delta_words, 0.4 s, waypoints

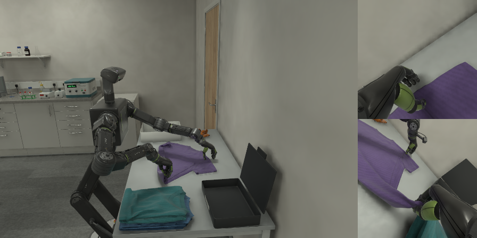R -93 744 1288, 5 100 2, 90 -5 44, 0, tips 15 47 123, 22 52 126, 5 47 126, -13 47 122, -27 49 110. L 210 816 1640, 0 100 0, -98 0 -19, 46, tips 15 -16 124, 21 -77 126, 4 -77 125, -12 -78 122, -28 -80 109. Base. Camera 852, -1 30 95, 100 2 0

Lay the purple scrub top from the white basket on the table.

R right 0 open 1t506533479i497477489m499489494l500500500 L left 2 down 19 tipleft 1 close 1t500500500i500500500m500500500l500500501
